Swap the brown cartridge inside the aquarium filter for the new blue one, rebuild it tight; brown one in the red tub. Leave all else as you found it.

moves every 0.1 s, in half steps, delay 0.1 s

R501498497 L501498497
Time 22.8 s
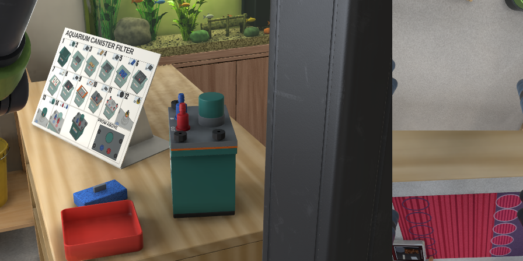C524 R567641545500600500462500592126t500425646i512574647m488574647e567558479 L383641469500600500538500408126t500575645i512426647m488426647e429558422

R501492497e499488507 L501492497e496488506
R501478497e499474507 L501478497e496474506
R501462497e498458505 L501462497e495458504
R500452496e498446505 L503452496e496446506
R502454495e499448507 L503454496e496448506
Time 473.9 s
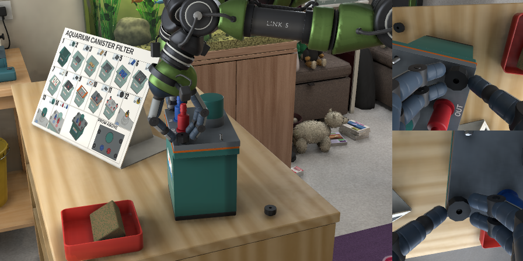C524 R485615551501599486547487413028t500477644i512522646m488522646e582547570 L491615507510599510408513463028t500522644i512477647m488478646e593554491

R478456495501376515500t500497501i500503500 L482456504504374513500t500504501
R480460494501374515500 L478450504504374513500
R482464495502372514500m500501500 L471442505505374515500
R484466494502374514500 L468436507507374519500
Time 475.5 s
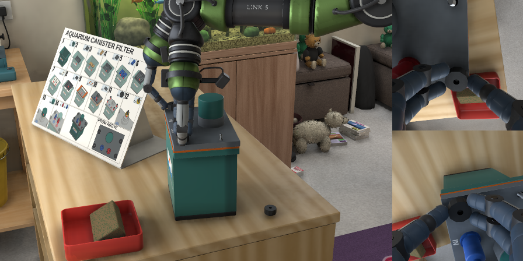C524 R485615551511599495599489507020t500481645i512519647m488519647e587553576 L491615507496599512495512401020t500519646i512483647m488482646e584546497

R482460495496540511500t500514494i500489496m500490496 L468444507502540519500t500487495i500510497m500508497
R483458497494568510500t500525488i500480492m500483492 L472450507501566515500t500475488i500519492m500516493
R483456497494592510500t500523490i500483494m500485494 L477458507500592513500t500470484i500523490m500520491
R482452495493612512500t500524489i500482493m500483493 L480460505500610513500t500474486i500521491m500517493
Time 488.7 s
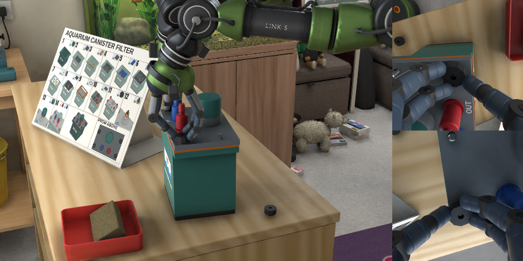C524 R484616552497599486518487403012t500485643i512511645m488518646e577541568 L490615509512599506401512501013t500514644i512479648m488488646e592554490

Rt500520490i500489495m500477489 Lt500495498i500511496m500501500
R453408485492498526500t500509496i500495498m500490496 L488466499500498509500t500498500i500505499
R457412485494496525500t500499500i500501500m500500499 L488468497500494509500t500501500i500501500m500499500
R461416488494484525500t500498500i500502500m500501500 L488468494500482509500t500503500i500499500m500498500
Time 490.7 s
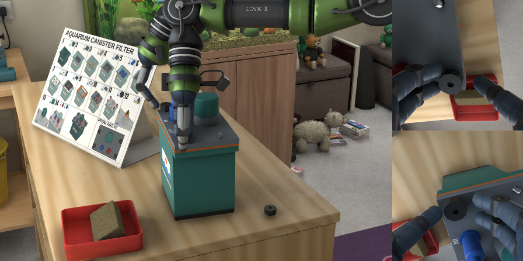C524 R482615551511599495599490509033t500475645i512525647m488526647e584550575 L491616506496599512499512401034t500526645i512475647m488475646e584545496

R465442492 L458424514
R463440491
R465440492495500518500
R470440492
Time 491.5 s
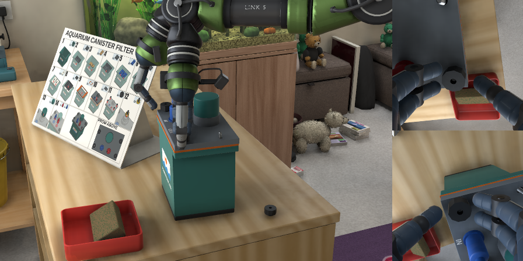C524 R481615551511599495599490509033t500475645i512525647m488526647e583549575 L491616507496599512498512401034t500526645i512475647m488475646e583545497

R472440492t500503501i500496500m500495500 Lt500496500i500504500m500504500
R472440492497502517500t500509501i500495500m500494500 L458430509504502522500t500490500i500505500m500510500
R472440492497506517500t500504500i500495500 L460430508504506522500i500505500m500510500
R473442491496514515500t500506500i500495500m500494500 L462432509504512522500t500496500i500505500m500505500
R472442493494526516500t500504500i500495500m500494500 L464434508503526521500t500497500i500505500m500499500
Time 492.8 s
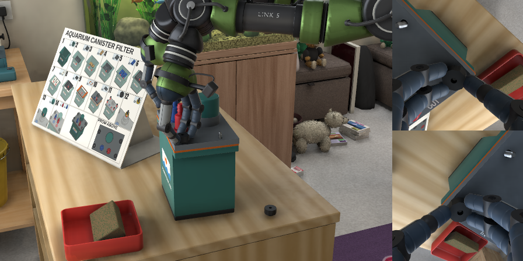C524 R481615551505599487578488438014t500484644i512515646m488516646e581547571 L490616507506599512430512430015t500514644i512480647m488484646e591552493

R455410486489594523500i500484493 L484466503501592511500t500481490i500520491m500517493
R455406484489580523500 L486466502501592511500
R455406484490554525500t500522490i500485494m500482493 L486466502501592511500t500481490
L485464501501572511500t500480490i500521491m500518492
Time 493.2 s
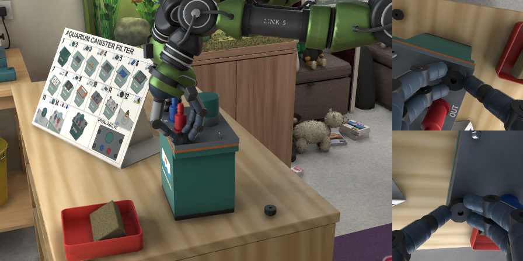C524 R482616551499599486540488409014t500485644i512515645m488516646e577542568 L490616508511599508404513474014t500514644i512481646m488484646e592554491

L485464501501544511500i500522491
R461416488492494526500 L487464502503478510500m500519492
hold
hold
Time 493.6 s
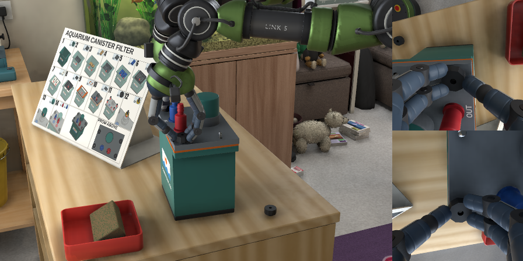C524 R482616551498599486535488407014t500485644i512515645m488517646e578542569 L490616508512599506401512490014t500513643i512481646m488484646e593554491

hold
hold
Rt500520491i500486495m500483493 L487464502503496510500t500489495i500511496m500510496
L487464502503492510500t500499500i500501500m500501500
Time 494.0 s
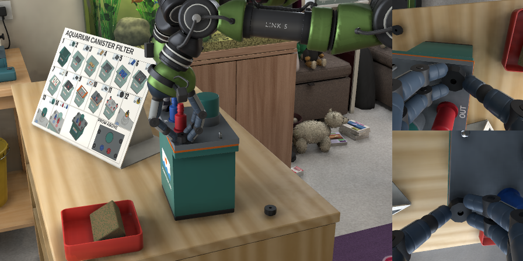C524 R482615551498599486537488408014t500485644i512515645m488517646e578543569 L490616508511599507402512482014t500514644i512481646m488484646e593554491

L487464502503480510500t500501500i500499500m500499500
L487464502503462510500t500502500i500497500m500497500
Rt500519491 L487462502503426510500t500503500i500497500m500497500
L487458502505392511500t500507500i500494500m500494500
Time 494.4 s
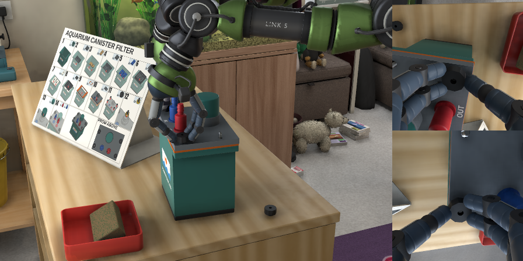C524 R482615551498599486537488408014t500485644i512515646m488517646e578543569 L490616508510599509405512470019t500516644i512478647m488481646e593554492

L483452502506368513500t500509501i500496500m500494500
Rt500515493m500487495 L477444502507356514500t500508501i500498500
Rt500510496i500493497m500490496 L467436505506352517500t500504501
Rt500507498i500496498m500492497 L460428508507358519500
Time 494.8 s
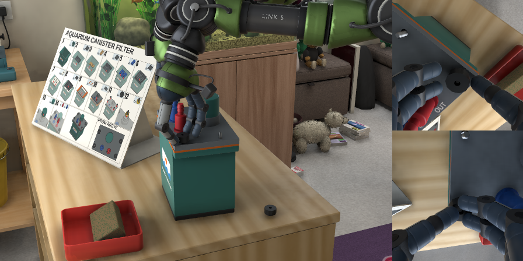C524 R482615552497599486537488408001t500492641i512509644m488512645e578543569 L492616508503599514447514416033t500525645i512474647m488475646e588550495

Rt500505499i500498499m500494498 L459426507506396522500
Rt500503500i500499500m500495499 L459426507504440522500
Rt500501500m500496499
Rt500500501i500501500m500497499
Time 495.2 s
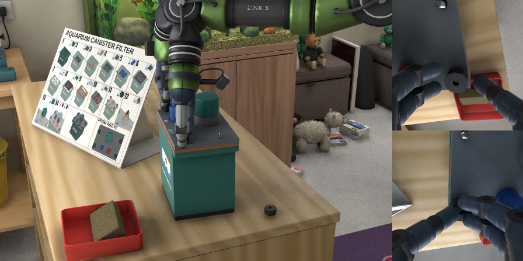C524 R482614552498599486536488408001t500493641i512509644m488512645e578543569 L491616507495599512498512401034t500526645i512474647m488475646e584545497

Rt500498502i500502501m500499500
Rt500497502i500503501
Rt500496502i500504501m500501500 L462434509505502520500t500492500i500509500m500508500
Rt500495503i500504502 L462436509t500496499i500504499m500503499
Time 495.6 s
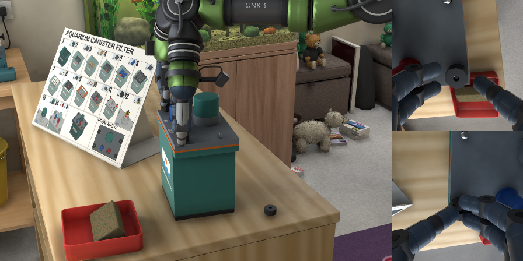C524 R482614552498599486536488408002t500492642i512510644m488512645e578543569 L491615507494599512500512401034t500526645i512475647m488475646e583544497

Rm500502501 L464438508505506520500t500482493i500515495m500514496
Rt500496502i500501501m500500501 L464440508505508520500t500496500i500505500m500504500
Rt500498502i500499500m500499500 L466442508503518521500t500501501i500503501
Rt500497502 L469444508502530519500t500506502i500497501m500500502
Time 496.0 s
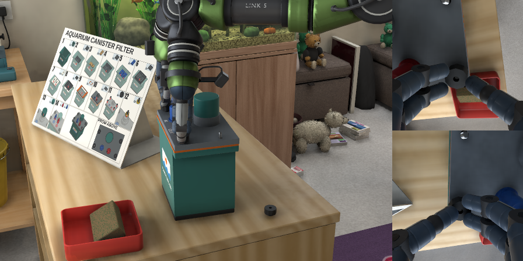C524 R482614552498599486536488408004t500492642i512513645m488512645e578542569 L491615507495599512497512401017t500518644i512482646m488484645e584545497

Rt500497502i500501500m500501500 L470450508502550517500t500487495i500510496m500509497
Rt500496502 L472454507501570515500t500471485i500523490m500522490
Rt500495503i500502501m500502501 L476460505500586513500t500465479i500528486m500526486
L480466505499594512500t500472484i500524489m500516492
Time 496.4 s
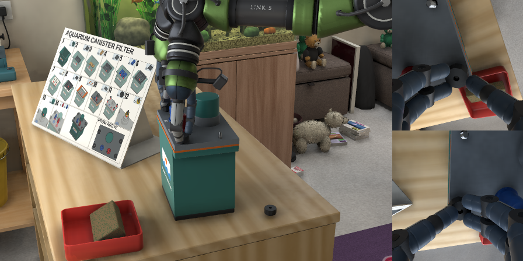C524 R482614552498599486536488408004t500492642i512513645m488513645e578542569 L490615507498599513470512405010t500515643i512483645m488491643e587548496

Rt500497502i500500501m500500501 L487474504498598510500t500479488i500523490m500513493
Rt500496502 L488478503497598508500t500479488i500524489m500503499
Ri500500499m500501500 L490480503497598508500t500481489i500523490
Rt500495502i500501500 L490482503497598508500t500484491i500521491m500501500
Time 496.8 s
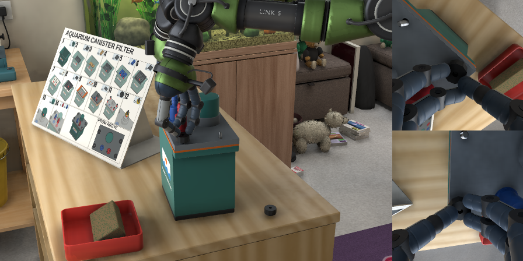C524 R482614552498599486536488408005t500491642i512514646m488513646e578542569 L490614508505599512426512434000t500509640i512483646m488502638e591552493

Rt500494502m500502500 L492484502499600507500t500486493i500519492m500499501
Rt500495502 L491484500499600507500t500488494i500518493m500498501
Rt500498502i500498500m500499500 L491484500500584509500t500489495i500517493m500498501
R458430487t500501500i500495498m500496499 L490484498500554509500t500490496i500517494m500498501
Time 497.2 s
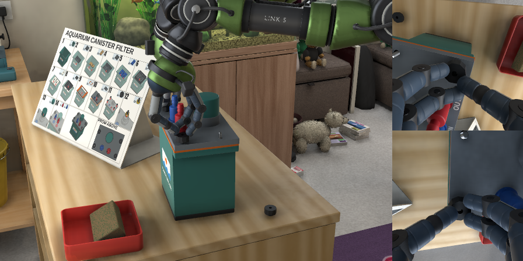C524 R482614552497599486536488408006t500491642i512515646m488514645e578542569 L490613509511599508403512481000t500508640i512482646m488499640e592554491

Rt500503499i500494497m500494498 L488482499501528511500t500495498i500515494m500499501
Rt500502499i500496498m500495498 Lt500501501i500510497m500498502
Rt500501500i500498500m500497499 Lt500505502i500506498m500495502
Lt500509504i500503499m500493503
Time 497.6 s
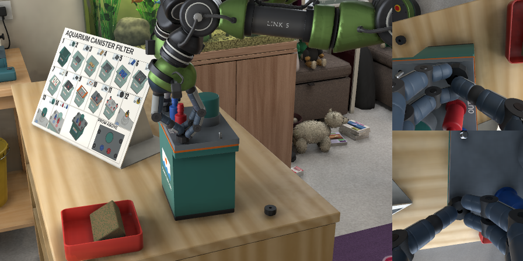C524 R482614551497599486537488408005t500491642i512512645m488513645e578542569 L490614508511599505401512498000t500503638i512485645m488496641e592554490

Rt500502500m500496499 L483472502t500512505i500500501m500490504
Ri500497499 L484474503t500512505
R460432486 Li500501500
Lt500506503i500503499m500498501
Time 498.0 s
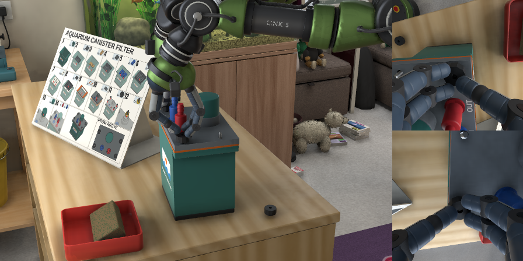C524 R482614552497599486536488408005t500491642i512513645m488514646e578542569 L490613508511599505401511498009t500512642i512483646m488487645e592554490

Lt500499500
Li500505498m500501500
L484472503502500508500t500497499i500506498
Lt500497499m500502500
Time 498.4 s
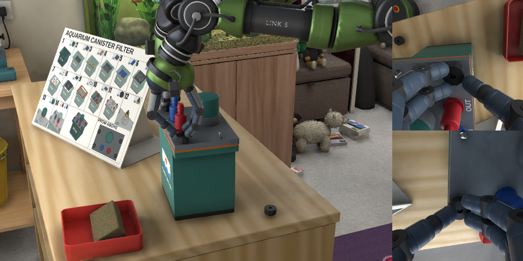C524 R482614552497599486536488408005t500491642i512513645m488514646e578543569 L490613508511599505401511498011t500513643i512483646m488487645e592554490

L484472503t500497499i500507498
Lt500497499i500508497m500503499
Lt500497499m500503499
hold
Rt500501500i500498499m500496499 L490478503502498508500t500501500i500507497m500499500
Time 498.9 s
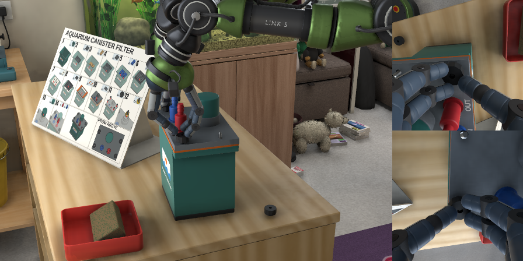C524 R482614552497599486536488408005t500491642i512513645m488514646e578543569 L489613508511599505401511499006t500509642i512482647m488490644e592554490

Rt500500501i500499500m500497499 L494484501501496506500t500508502i500501499m500493502
Rt500499501m500498499 L496488500503486505500t500515503i500495500m500486502
L494488501503472505500t500516504i500493501m500485503
Ri500499500 L496486502503446505500t500511502i500492501m500483503
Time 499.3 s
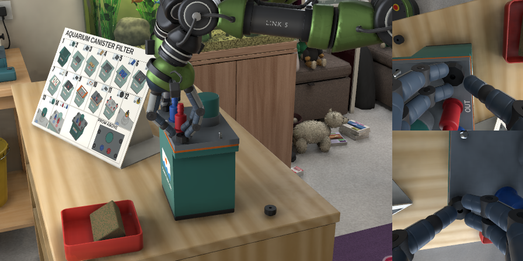C524 R482614552497599486536488408006t500491642i512513645m488514646e578543569 L489614508511599506401511493021t500521645i512479646m488487643e592554490

L496484502503416505500m500482504
Rm500497499 L496482502503392507500i500498500m500481505
R460434486t500500501i500499499 L493478503504378509500m500480505
Ri500498499m500496499 L484464503503374512500m500497501
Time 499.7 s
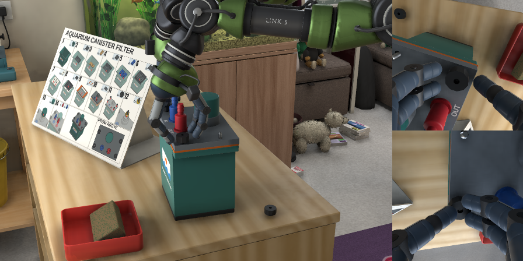C524 R482614552497599486536488408006t500491642i512513645m488515646e578543569 L491616508508599512417513446037t500526645i512475647m488469647e592553493

Rt500501500 L478454504504372513500m500505499
Rt500502500i500497499m500494498 L473448504505374515500
Ri500496499 L465438506506374517500
Rt500504499i500495498m500493497 L462434505507398519500
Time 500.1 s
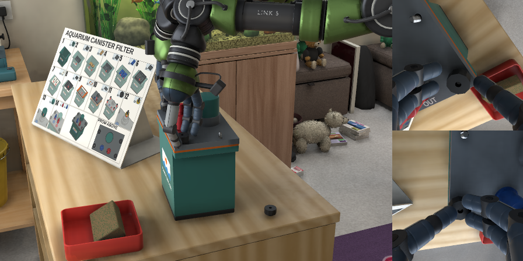C524 R482614552497599486536488408006t500491642i512513645m488515646e578543569 L492616508499599514471513405035t500526645i512475647m488474646e587548496

Rt500505498i500494498m500492497 L461432506505434520500m500501500
hold
Rt500507498i500493498m500490497
R462432485t500509497i500491497m500489496
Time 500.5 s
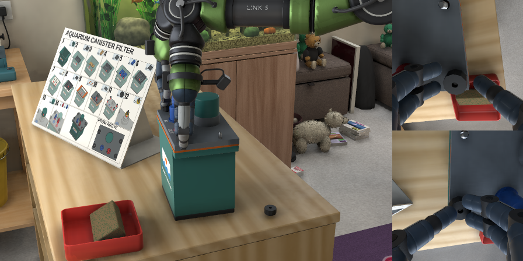C524 R482614552497599486536488408007t500490642i512513645m488515646e578543569 L492616507495599512500512401034t500526645i512475647m488475646e584545497

Rt500511496i500490496m500487495 L460434510
hold
Rt500510496
Lt500495500i500505500m500505500
L462436509i500504500m500504500
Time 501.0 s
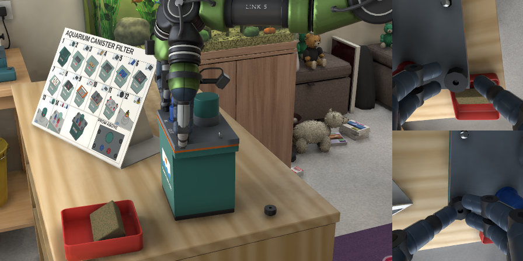C524 R482614552497599486536488408007t500490642i512513645m488515646e578543569 L491616507495599512500512401034t500526645i512475647m488475646e583544497

L460436510505504520500t500488496i500510497m500509497
L460438510505508520500t500497500i500504500m500503500
L462438509503514521500t500497501i500504501m500504501
L464440508503526521500t500503502i500502502
